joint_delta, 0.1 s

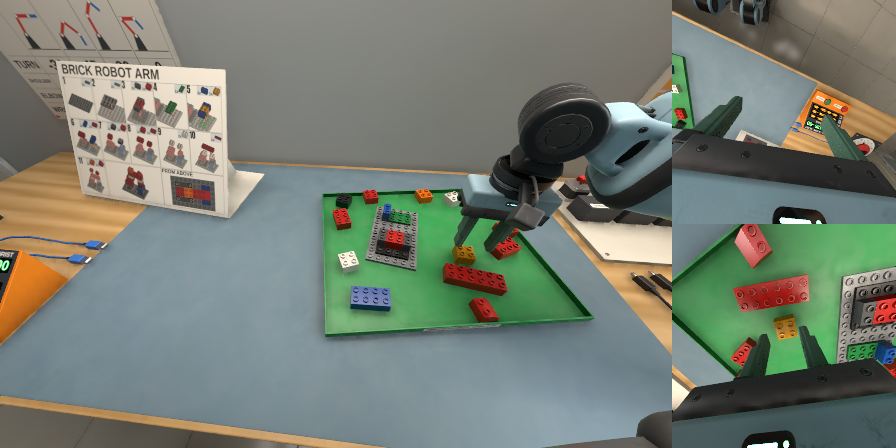R joints 133 59 -86 115 97 -97 74, 482 -281 55, 1 0 -100, 30 95 1, 41. L joints 50 136 21 109 -35 101 -151, 333 350 319, 0 0 -100, 0 100 0, 110. Torso joints 244. Base. Head -5 45. Camera 243 -8 363, 70 -6 -71, -9 -100 0

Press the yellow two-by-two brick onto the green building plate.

R496500498499497501499500 B500500500
